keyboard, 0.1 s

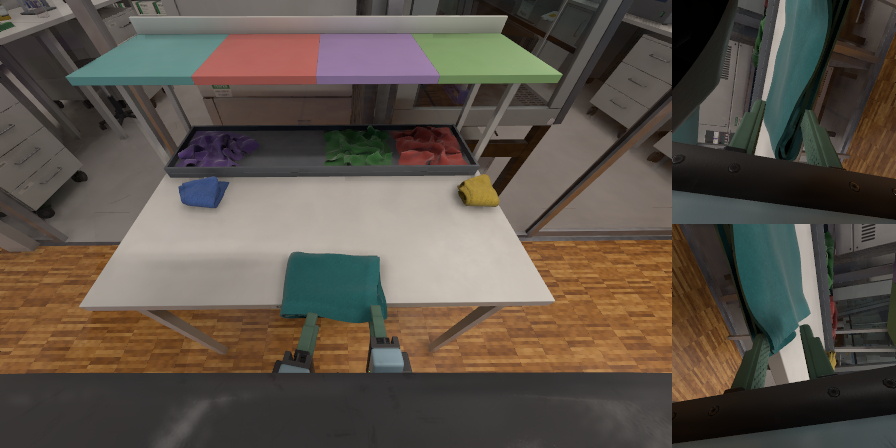R 80 507 155, 0 31 95, 0 -95 31, 34. L -48 506 141, 18 17 97, 0 98 -17, 40. Base. Head 0 52. Camera 1338, 0 78 62, 100 0 0

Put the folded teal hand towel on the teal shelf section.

R> r1 x6
